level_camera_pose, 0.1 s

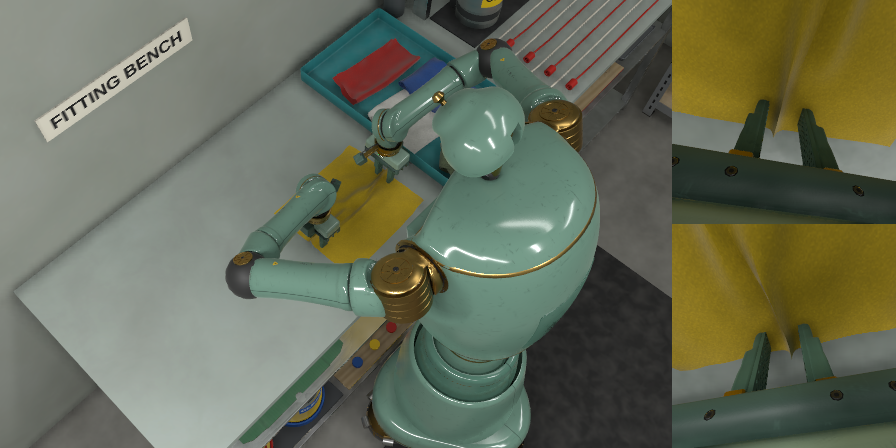R 137 1557 1036, 0 100 0, -72 0 69, 30. L -36 1557 845, 0 100 0, 72 0 -70, 31. Base. Camera 2330, 1 87 49, 100 -1 0
R534889509500600500428500569030 L491889461500600500572500430031 B500500500

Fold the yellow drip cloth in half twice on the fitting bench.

R534890509500600500428500569028 L491890461500600500572500430031
